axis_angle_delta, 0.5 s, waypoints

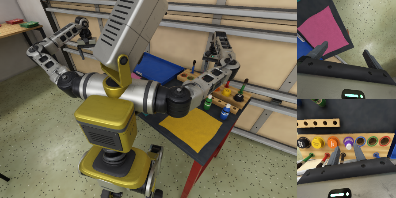R 548 -371 144, -12 3 -99, 30 95 0, 42. L 426 385 222, 0 0 -100, -36 93 0, 110. Base. Camera -349 -238 648, 72 22 -66, 27 -96 -3

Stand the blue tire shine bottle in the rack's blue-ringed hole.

right position: -17.0 -7.3 1.1; rotation: -0.22 -0.45 -0.87 17.0
left position: 0.0 0.0 0.0
base: 0.0 0.0 0.0
